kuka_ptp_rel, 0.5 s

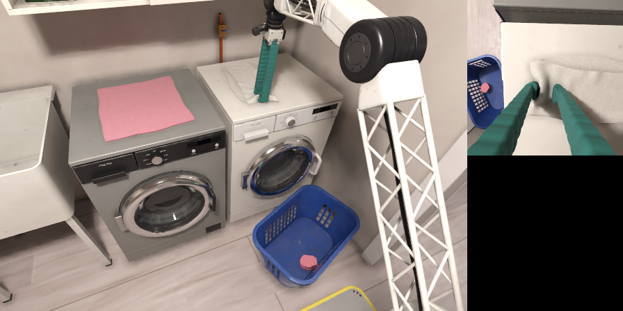R joints 5 39 58 2 79 -88, 1087 -83 879, 8 2 -100, 99 -13 8, 41. Torso joints 160. Camera 151 467 1518, 65 -29 -70, -39 -92 3

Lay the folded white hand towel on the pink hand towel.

PTP_REL {A1 0.08, A2 0.60, A3 -1.17, A4 0.22, A5 0.33, A6 -0.05}
GRIP(18.4)
